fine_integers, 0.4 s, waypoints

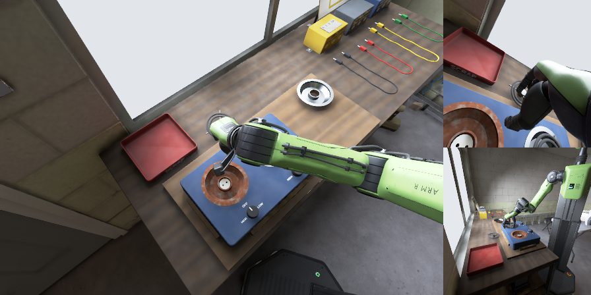R 458 -366 138, 2 -7 -100, 73 -68 6, 35, tips 15 13 124, 15 81 126, 6 44 74, -10 40 66. Base. Camera 364 -80 696, 15 -45 -88, -96 -30 -2
45835,-36607,13847,28176,12268,-144,3488,1482,1270,12408,1524,8144,12555,611,4371,7413,-994,4047,6615,0,0,0

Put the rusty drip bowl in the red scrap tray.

43204,-29163,13343,27530,15140,10,3446,1566,1319,12407,1529,8169,12548,609,4372,7423,-993,4046,6624,-1,0,-5
